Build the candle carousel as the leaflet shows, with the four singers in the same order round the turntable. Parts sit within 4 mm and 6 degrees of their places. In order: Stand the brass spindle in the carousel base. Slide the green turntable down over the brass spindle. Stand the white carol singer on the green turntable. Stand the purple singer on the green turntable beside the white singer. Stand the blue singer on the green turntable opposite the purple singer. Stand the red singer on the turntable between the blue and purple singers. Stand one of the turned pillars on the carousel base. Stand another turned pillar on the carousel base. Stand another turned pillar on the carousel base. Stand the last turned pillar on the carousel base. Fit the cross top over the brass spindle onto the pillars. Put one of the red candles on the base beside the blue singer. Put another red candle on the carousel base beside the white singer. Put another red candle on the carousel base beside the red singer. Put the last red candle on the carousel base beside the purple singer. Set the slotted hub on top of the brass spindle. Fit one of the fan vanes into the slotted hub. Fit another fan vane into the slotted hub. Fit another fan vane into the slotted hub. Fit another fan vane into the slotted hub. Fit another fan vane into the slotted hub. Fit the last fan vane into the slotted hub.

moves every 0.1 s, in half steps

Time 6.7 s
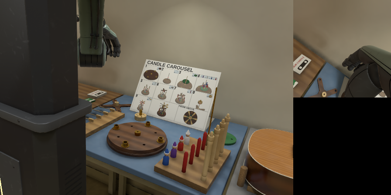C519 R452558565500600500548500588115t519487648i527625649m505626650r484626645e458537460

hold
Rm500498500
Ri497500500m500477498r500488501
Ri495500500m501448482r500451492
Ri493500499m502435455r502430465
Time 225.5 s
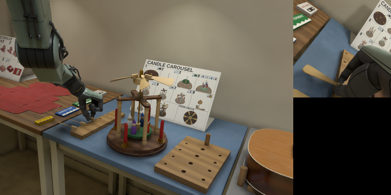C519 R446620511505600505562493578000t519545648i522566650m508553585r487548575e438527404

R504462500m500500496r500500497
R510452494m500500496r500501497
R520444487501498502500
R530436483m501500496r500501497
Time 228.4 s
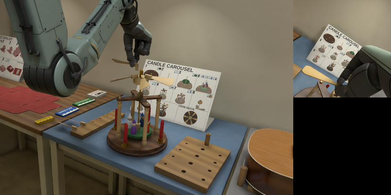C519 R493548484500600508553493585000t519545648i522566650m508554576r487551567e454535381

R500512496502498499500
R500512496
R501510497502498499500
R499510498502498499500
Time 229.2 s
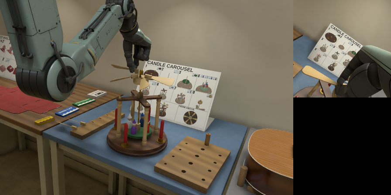C519 R493553482501599510550491586000t519545648i522566650m508554576r487551567e453536377

R500508500
R500508500
R500510500
R500510500
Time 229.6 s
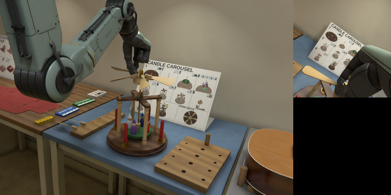C519 R493555482501599510551491586000t519545648i522566650m508554576r487551567e452536376

R500508500
R500508500
R500508500t503514495m500500499
R500506500
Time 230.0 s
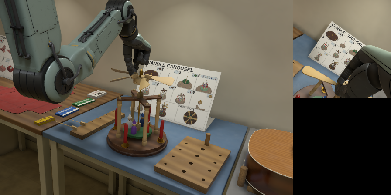C519 R493556483501599510551491586000t519545648i522566650m508554576r487551567e452536375

hold
hold
Rt502512496i502488495
R500498500t501505499i501495499
Rt500499500i500501500
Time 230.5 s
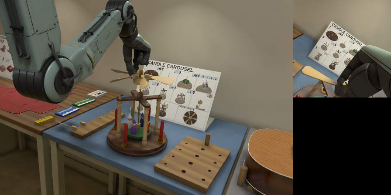C519 R493557482501599510551491586000t519544648i522566650m508554576r487551567e452536375

hold
Rt500499500
Ri500501500
Rt500498500i499502500
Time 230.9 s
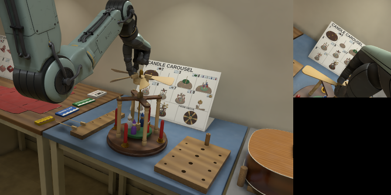C519 R493556483501599510551491586000t519542649i522568650m508554576r487551567e452536375

R500498500t500495500i499506500m500500502r500499502
R500486500i499506500m500499506r500499506
R497472499t500497500m500499505r500497508
R491468501m500499508r500498508
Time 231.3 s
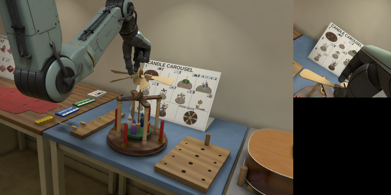C519 R493553482501599510551491586006t519538649i521574650m508553580r487550573e453536376

R480472506i500502500m500500505r500499506
R456480514499500498500t501498500i500503500m500501505r500500504
R432488520498502497500m500500503
R407502526499504498500t500498500m500500503
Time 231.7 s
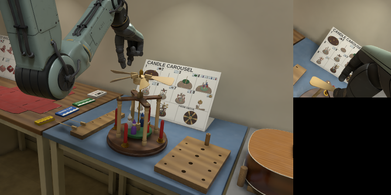C519 R484549485502599510551490585009t520536649i521577650m508553586r487548579e451536379

R394518530497504499500
R397542528496504498500m500500502
R409562528499504498500
R425582527500506500500
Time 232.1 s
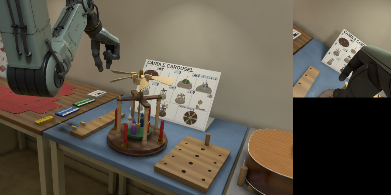C519 R462557492504600508554491584010t519536648i521577650m508552589r487548579e445536380

R438594526498506501500
R448602519498506501500
R455606515500506500500
R457610511500504500500
